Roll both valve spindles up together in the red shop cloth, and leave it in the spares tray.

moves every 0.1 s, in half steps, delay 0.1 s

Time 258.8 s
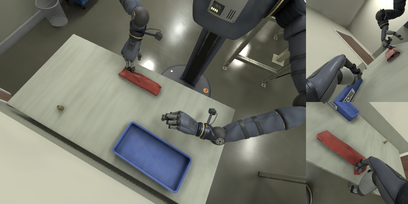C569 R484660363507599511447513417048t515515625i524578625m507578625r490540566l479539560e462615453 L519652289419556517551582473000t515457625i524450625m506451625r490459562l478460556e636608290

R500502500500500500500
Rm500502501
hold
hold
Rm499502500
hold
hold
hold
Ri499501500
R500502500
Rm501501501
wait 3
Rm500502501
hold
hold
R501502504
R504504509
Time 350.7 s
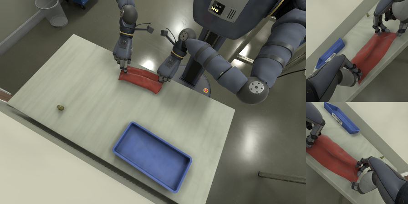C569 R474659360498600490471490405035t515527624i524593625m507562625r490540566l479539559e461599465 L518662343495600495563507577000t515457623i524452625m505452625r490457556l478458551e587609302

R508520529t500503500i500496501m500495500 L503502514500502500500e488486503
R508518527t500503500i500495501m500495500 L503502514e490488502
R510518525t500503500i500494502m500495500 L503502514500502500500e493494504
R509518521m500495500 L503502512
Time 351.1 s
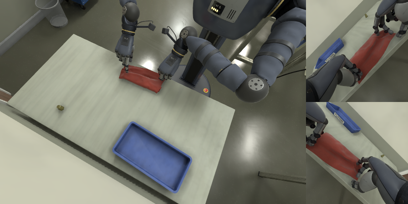C569 R476660365498600491471491405033t515531624i524602623m506556625r490540566l479539559e462594467 L518662346495600495564507576000t515457623i524452625m505452625r490457556l478458551e585607303

Rt500502500i500492502m500495500
Rt500502500i500491503m500494500
Rt499502500m500495500
Rt499502500i500491503
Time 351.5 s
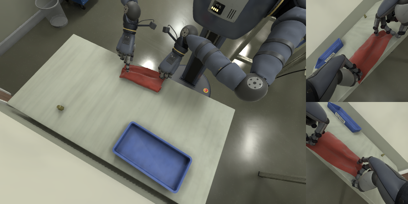C569 R477660366498600491471491405030t516533624i524607623m507549626r490540566l479539559e462593468 L519662347495600495565507576000t515457623i524452625m505452625r490457556l478458551e584607303

Rt500502500i500493502
Rt500503500
hold
R498502498t500484500i500474500m500521500
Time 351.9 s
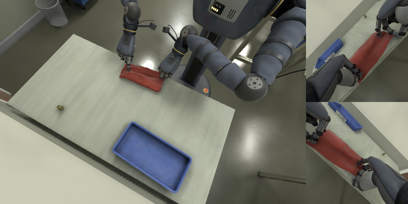C569 R477661367498600494471494404023t515535624i524599625m507547626r490540566l479539559e462594468 L519662347495600495565507576000t515457623i524452625m505452625r490457556l478458551e584607303

R500496498t501472499i500484500m500539498
R501486496t501471498m499540496
R501478494t500487499m499520498
R498478492t499499500m500502501
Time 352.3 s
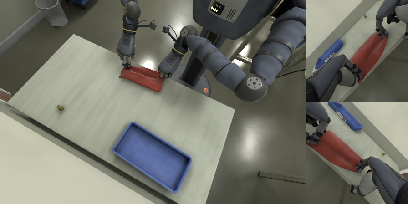C569 R477660366499600495471495404061t516508623i524582625m506586623r490540566l479539559e462593467 L519662347495600495565507576000t515457623i524452625m505453625r490457556l478458551e584607303

R496480491
R493482487
R493484487
R493486489
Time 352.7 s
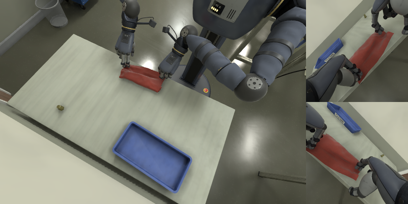C569 R476655364499600495471494404058t514510624i524583625m506584625r490540566l479539559e461594466 L519662347495600495565507576000t515457623i524452625m505453625r490457556l478458551e584607303

hold
hold
R511504506513504495500
R523508511525510490500
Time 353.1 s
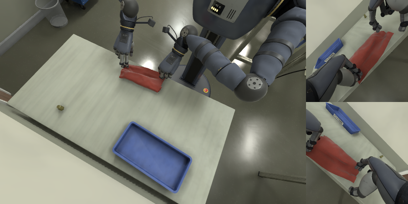C569 R476654364499600496471496405058t514510624i524583625m506584625r490540566l479539559e461596465 L519662347495600495565507576000t515457623i524452625m505453625r490457556l478458551e584607303

R525508509525510492500
R520510508519506494500
R511512504512502497500
R504514501504502499500
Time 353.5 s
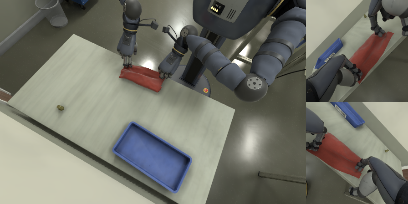C569 R481656366505599512465513407058t514510624i524583625m506584625r490540566l479539559e460604459 L519662347495600495565507576000t515457624i524452625m505453625r490457556l478458551e584607303

R502514500
R500516502
R500514500
R500510498
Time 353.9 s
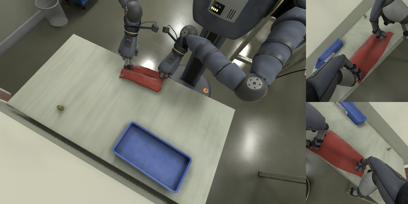C569 R481659366505599513465514407058t514510624i524583625m506584625r490540566l479539559e460605459 L519662347495600495565507576000t515457624i524452625m505453625r490457556l478458551e584607303

R500506498
R500502500
hold
hold
R501500506502500500500
